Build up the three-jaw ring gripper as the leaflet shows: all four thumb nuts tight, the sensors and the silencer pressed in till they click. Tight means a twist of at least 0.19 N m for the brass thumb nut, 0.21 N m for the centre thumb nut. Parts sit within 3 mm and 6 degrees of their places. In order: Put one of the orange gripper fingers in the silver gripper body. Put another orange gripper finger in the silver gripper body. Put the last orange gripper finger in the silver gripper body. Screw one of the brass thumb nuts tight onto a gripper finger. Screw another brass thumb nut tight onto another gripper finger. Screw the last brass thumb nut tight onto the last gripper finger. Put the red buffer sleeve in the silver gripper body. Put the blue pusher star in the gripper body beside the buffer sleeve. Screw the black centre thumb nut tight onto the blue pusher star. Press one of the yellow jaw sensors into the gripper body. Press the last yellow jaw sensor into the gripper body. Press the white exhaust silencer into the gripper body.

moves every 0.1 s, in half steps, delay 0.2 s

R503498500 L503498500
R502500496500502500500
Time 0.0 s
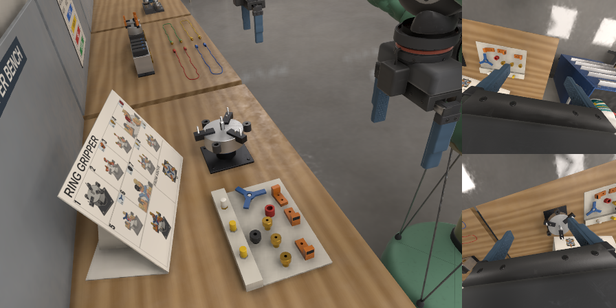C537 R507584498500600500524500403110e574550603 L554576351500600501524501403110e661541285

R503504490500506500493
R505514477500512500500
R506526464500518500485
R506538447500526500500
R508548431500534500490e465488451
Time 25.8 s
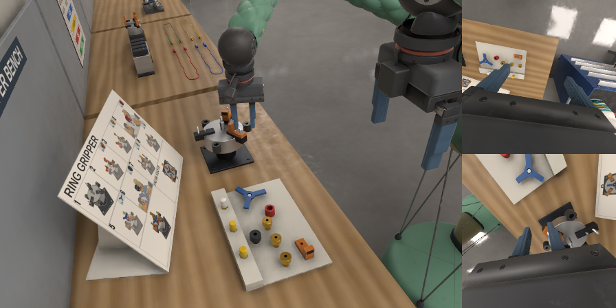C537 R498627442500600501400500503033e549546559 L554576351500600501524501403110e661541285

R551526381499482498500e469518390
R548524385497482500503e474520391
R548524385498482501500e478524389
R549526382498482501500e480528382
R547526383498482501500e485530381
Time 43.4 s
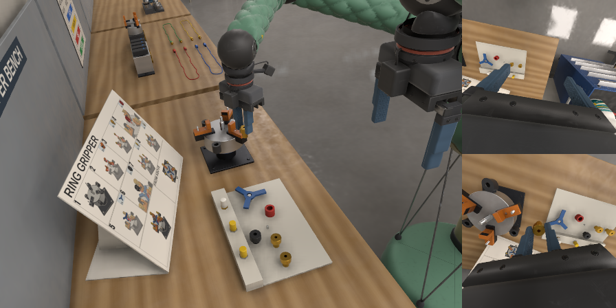C537 R496625444500600500570500429024e542565562 L555576351500600501524501403110e661541285

R494506536
R498508521
R501508509
R502504503
R501500502
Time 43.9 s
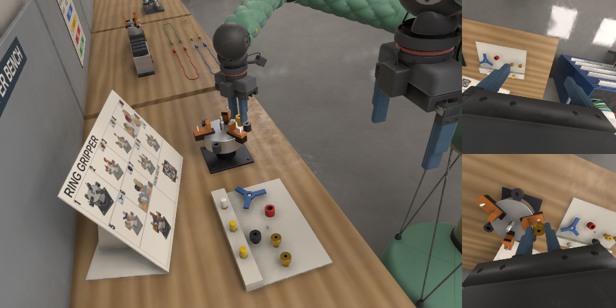C537 R493627457500600500573500431024e546568573 L555576351500600501524501403110e661541285

R501498502
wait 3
R501498502
R501502502
R501506502
R501508502
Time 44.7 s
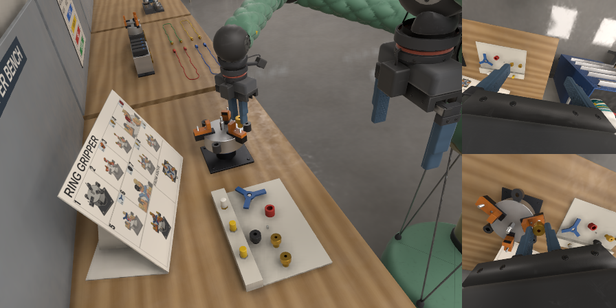C537 R493628457500600500573500431024e546568573 L555576351500600501524501403110e661541285

R501510502
R503510500
R503508500
R502504503
hold
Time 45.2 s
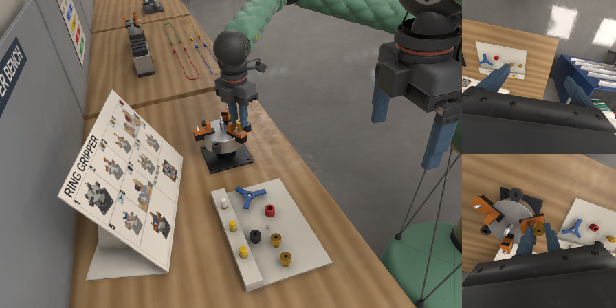C537 R493631457500600500573500431024e545570573 L555576351500600501524501403110e661541285

hold
R502500503500546500500e496496488
R502500503500592500500
R502500503500610500500e497488485
R502500503500610500500
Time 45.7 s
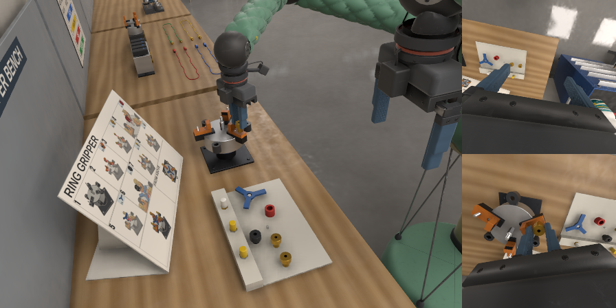C537 R493632457500600500555500416024e545569572 L555576351500600501524501403110e661541285

R502500503500610500500e498482484
R502500503500612500500
R504500502500612500500e498484484
R504500502500612500500
R504500502500610500500e500480483
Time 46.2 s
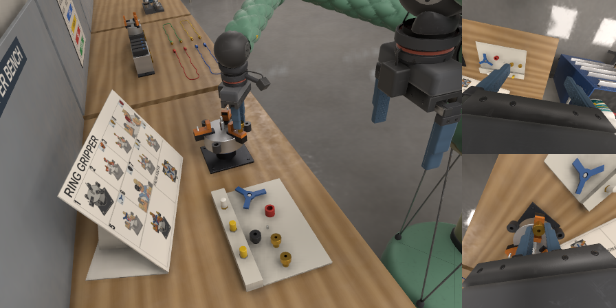C537 R493632457500600500455500410024e547563572 L555576351500600501524501403110e661541285

R504500502500612500500
R504500502500612500500e499480481
R504500502500610500500
R504500502500612500500e501478480
R504500502500612500500
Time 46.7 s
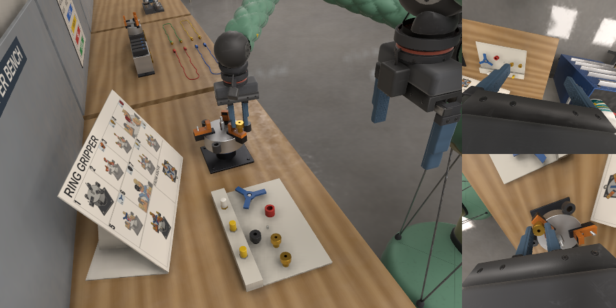C537 R493632457500600500400500493024e548557570 L555576351500600501524501403110e661541285

R503500500500612500500e501476477
R503500500500610500500
R503500500500610500500e502474474
R501500502500612500500
R503498500500610500500e504472470
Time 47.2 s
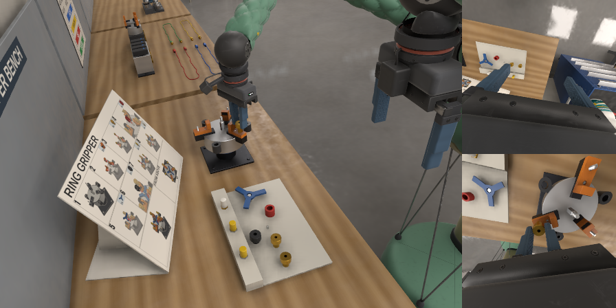C537 R493632457500600500444500583024e551549567 L555576351500600501524501403110e661541285

R501498502500610500500
R501498502500610500500e504470468
R502498503500612500500
R501498502500610500500e507464461
R501498502500612500500
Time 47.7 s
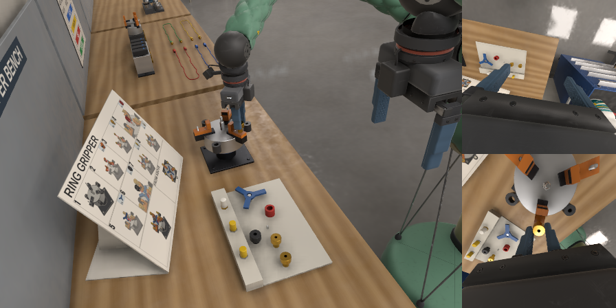C537 R493632457500600500544500590024e554539562 L555576351500600501524501403110e661541285

R501498502500610500500
R502496503500604500500
R502496503500564500500
hold
R502496503500504500500
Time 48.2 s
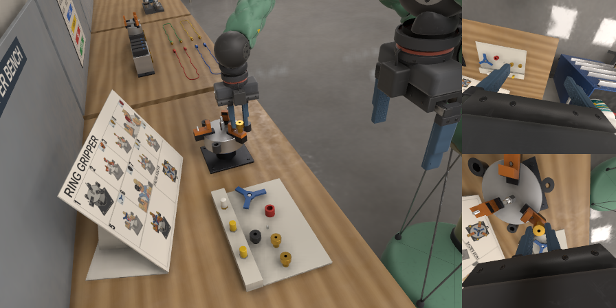C537 R493632457500600500599500514024e559528555 L555576351500600501524501403110e661541285

hold
hold
R502496503500500500510
R502496503500500500508
hold
hold
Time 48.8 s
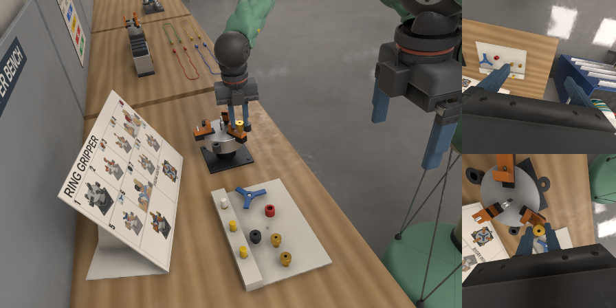C537 R493632457500600500600500509024e560526554 L555576351500600501524501403110e661541285

R503498500500492500500
R503500500500454500500e462572529
R501500502500414500500e450602550
R497500510500396500500
R501496504500392500500
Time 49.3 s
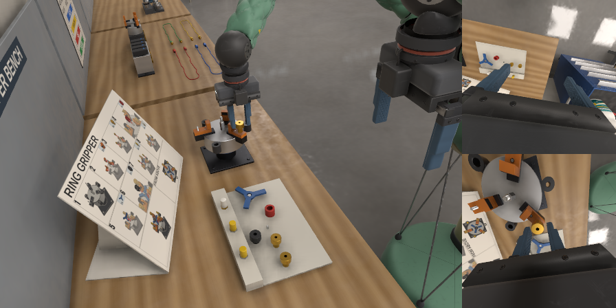C537 R494632456500600500595500533032e557531558 L555576351500600501524501403110e661541285

R503496500500390500500
R504496499500390500500
R504498502500392500500e482540505
R501500502498392501500
R500498503498390501500e484538502
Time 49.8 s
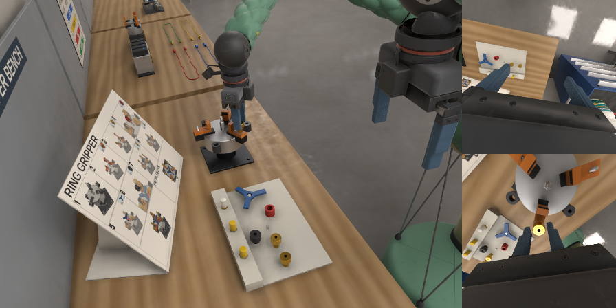C537 R493631457500600501522499598032e551547566 L555576351500600501524501403110e661541285

R501498504500392500500
R502498503500394500500
R501496502500394500500e484534499
R502498503500392500500
R501498502499392498500e487528495
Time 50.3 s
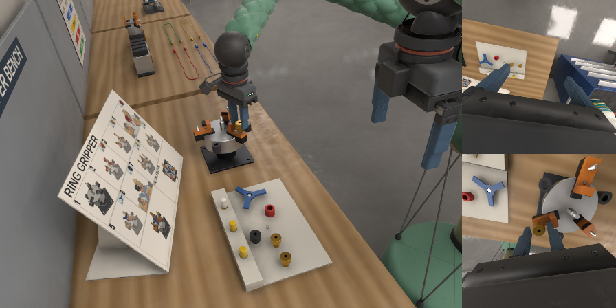C537 R493632457500600500428500569032e549555569 L555576351500600501524501403110e661541285

R502500503500390500500
R501496502500392500500
R501498502500392500500e487532495
R501498502500392500500
R504496502500390500500e488526494
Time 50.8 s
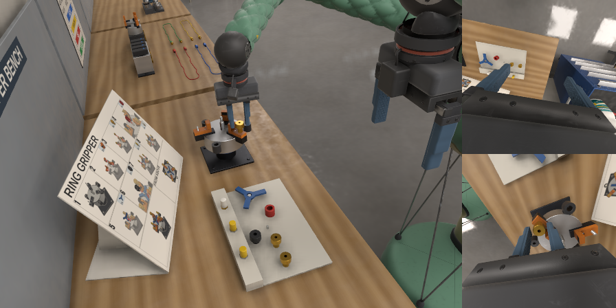C537 R493632457500600500403500475032e547562571 L555576351500600501524501403110e661541285

R504498502499390498500
R501496502500392500500e488526494
R500498503500390500500
R501496502500390500500e490524493
R502500503500392500500
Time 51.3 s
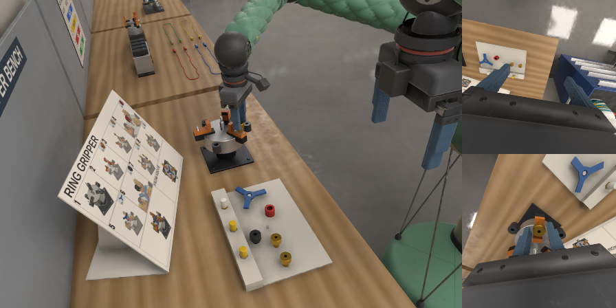C537 R493632457500600500471500404032e546568572 L555576351500600501524501403110e661541285

R502498503500390500500e490524493
R502498503500400500500
R501496502500438500500
R501498502500476500500
hold
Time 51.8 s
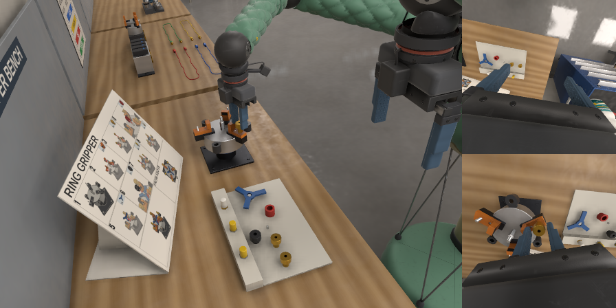C537 R493632457500600500562500422032e544573573 L555576351500600501524501403110e661541285

R504498502500502500468
hold
R501496502500500500500
hold
hold
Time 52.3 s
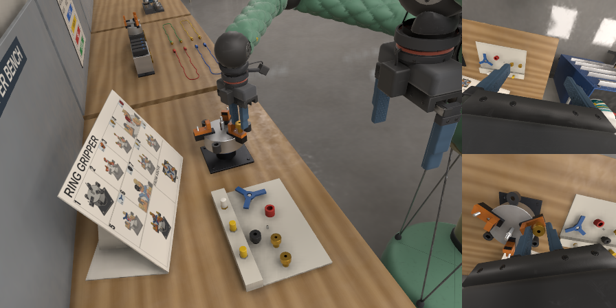C537 R493632457500600500565500424025e544573573 L555576351500600501524501403110e661541285

hold
R501496502500508500500
R501496502500546500500e497492490
R501496502498588501500
R501496502498606501500e498486487
R501496502500610500500
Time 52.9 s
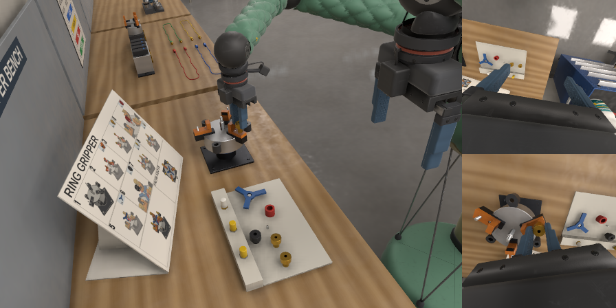C537 R493632457500600500554500416024e544572573 L555576351500600501524501403110e661541285

R501496502500612500500
R501496502500612500500e498486487
R501496502500610500500
R501496502500610500500e500482486
R502496503501610502500
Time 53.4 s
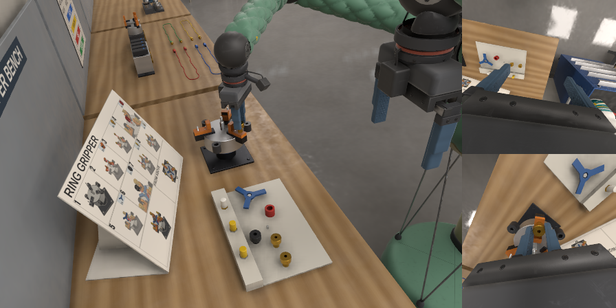C537 R493632457500600500455500411024e546567572 L555576351500600501524501403110e661541285

R502496503501612502500
R502496503500612500500e498482484
R502496503500610500500
R502496503500610500500e499480481
R502496503500612500500
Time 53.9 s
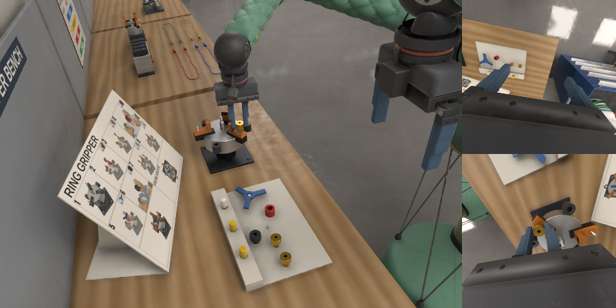C537 R493632457500600500400500494024e547561571 L554576351500600501524501403110e661541285

R502496503500610500500e501478480
R502496503502608499500
R504496502502608499500
R504496502500610500500e501476477
R504496502500610500500
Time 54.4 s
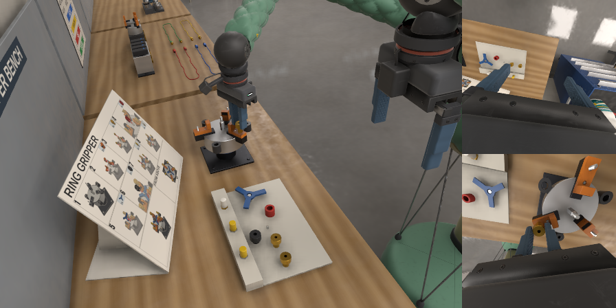C537 R493632457500600500444500583024e549554569 L555576351500600501524501403110e661541285

R504496502500612500500
R504496502500612500500e502472472
R504496502502612499500
R504496502502612499500
R504496502500612500500e504468468
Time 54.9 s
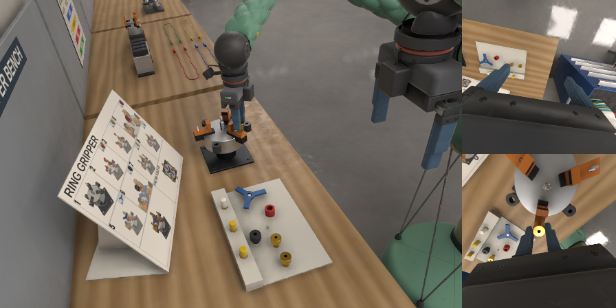C537 R493632457500600500544501590024e552546566 L555576351500600501524501403110e661541285

R504496502500610500500
R503496500500606500500
R503496500500564500500
R503496500500522500500
hold
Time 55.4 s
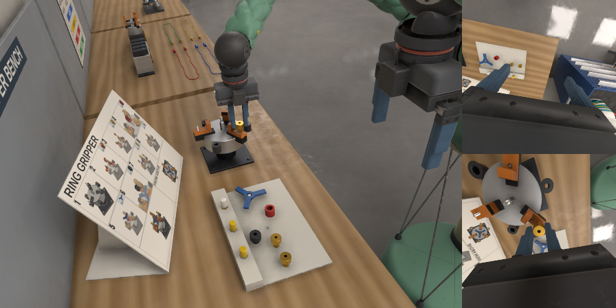C537 R493632457500600500600500509024e556535560 L555576351500600501524501403110e661541285

hold
R503496500500498500510
R503496500500500500507
hold
hold
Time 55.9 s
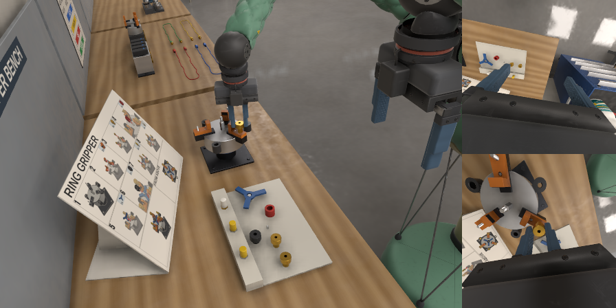C537 R493632457500600500600500499025e556534560 L555576351500600501524501403110e661541285

R502496503499474498500
R501498504499430498500e481534504
R501500504500400500500
R501498502500392500500
R501498502500390500500
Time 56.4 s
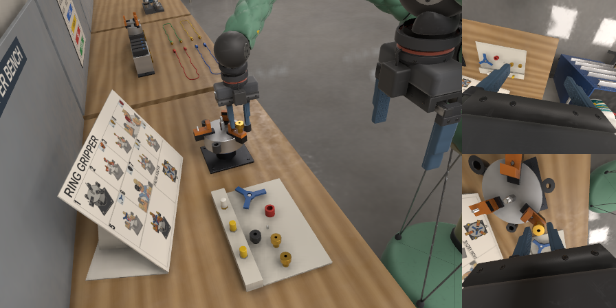C537 R493632457500600500595500532031e555537561 L555576351500600501524501403110e661541285

R502498503498388501500e480542507
R502496503498388501500
R504496502500390500500
R501498502500390500500e481540501
R500500503500390500500
